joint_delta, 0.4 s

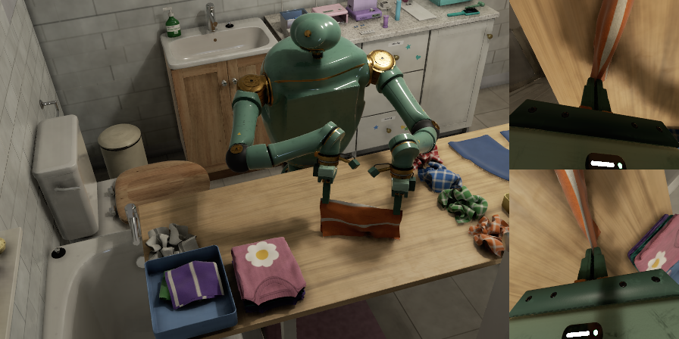R joints 89 27 -77 114 115 -140 73, 501 -116 111, 31 -18 -93, 81 -46 36, 3. L joints 75 13 -49 82 96 -129 -22, 612 76 102, 21 -12 -97, -86 45 -24, 3. Torso joints 239. Base. Camera 1690 -587 1243, -77 16 -62, 26 96 -7

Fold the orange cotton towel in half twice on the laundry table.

R535483453512522504585502 L498500503498501502467502 B500500500
